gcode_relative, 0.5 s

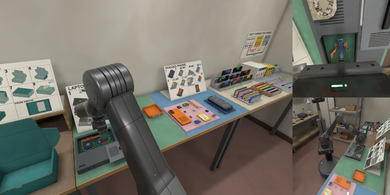R 315 519 47, 0 0 -100, -61 -80 0, 11. Base. Camera -89 43 659, 76 38 -52, 45 -89 0

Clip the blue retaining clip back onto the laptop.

G91 G1 X0.0 Y1.0 Z-4.3 A0.0 B0.0 C0.0 S0.2
